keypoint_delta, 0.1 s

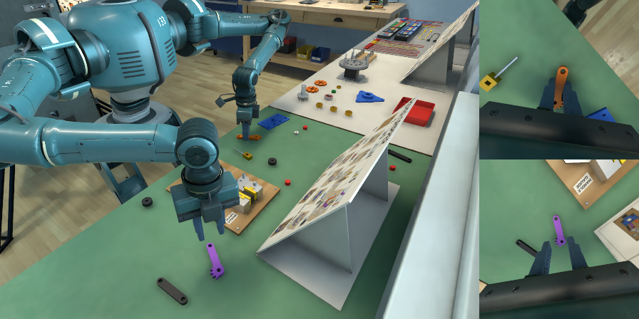R -68 437 340, 0 100 0, 93 0 36, 30. L 10 519 814, 0 100 0, 14 0 99, 15. Base. Camera 1352, -1 61 79, 100 2 0

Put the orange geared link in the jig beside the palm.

R500500500 L499481498498499486504499515
